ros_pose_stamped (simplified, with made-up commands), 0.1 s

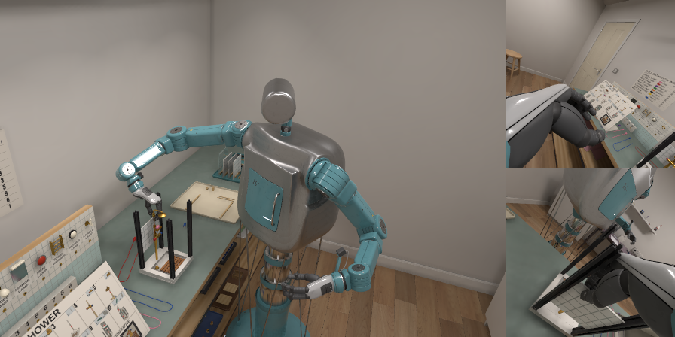R 420 -333 213, -1 11 -99, -49 87 10, 0, tips 15 39 124, 20 53 125, 4 54 125. L 268 315 281, 36 -89 -26, -93 -38 0, 31, tips 15 -23 125, 21 -70 125, 4 -70 125. Base. Camera 935 902 1125, -57 -68 -46, -78 62 6
right_pose: {position: {x: 0.4200, y: -0.3328, z: 0.2134}, orientation: {x: -0.251, y: 0.966, z: 0.054, w: 0.010}}
right_gripper: {position: 0.0000}
right_thumb: {thumb_x: 0.0152, thumb_y: 0.0392, thumb_z: 0.1243}
right_index: {index_x: 0.0202, index_y: 0.0526, index_z: 0.1251}
right_middle: {middle_x: 0.0045, middle_y: 0.0539, middle_z: 0.1250}
left_pose: {position: {x: 0.2680, y: 0.3151, z: 0.2813}, orientation: {x: 0.659, y: -0.443, z: 0.505, w: 0.340}}
left_gripper: {position: 0.0313}
left_thumb: {thumb_x: 0.0154, thumb_y: -0.0233, thumb_z: 0.1247}
left_index: {index_x: 0.0209, index_y: -0.0697, index_z: 0.1252}
left_middle: {middle_x: 0.0043, middle_y: -0.0695, middle_z: 0.1252}
base: {forward: 0.0000, left: 0.0000, turn_left: 0.000}

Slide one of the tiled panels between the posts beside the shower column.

right_pose: {position: {x: 0.4200, y: -0.3328, z: 0.2074}, orientation: {x: -0.251, y: 0.966, z: 0.054, w: 0.011}}
right_thumb: {thumb_x: 0.0178, thumb_y: 0.0542, thumb_z: 0.1190}
right_index: {index_x: 0.0202, index_y: 0.0422, index_z: 0.1209}
right_middle: {middle_x: 0.0044, middle_y: 0.0493, middle_z: 0.1232}
left_pose: {position: {x: 0.2680, y: 0.3151, z: 0.2812}, orientation: {x: 0.658, y: -0.443, z: 0.505, w: 0.340}}
left_gripper: {position: 0.0311}
left_thumb: {thumb_x: 0.0156, thumb_y: -0.0233, thumb_z: 0.1247}
left_middle: {middle_x: 0.0043, middle_y: -0.0693, middle_z: 0.1248}
base: {forward: -0.0001, left: -0.0001, turn_left: 0.000}
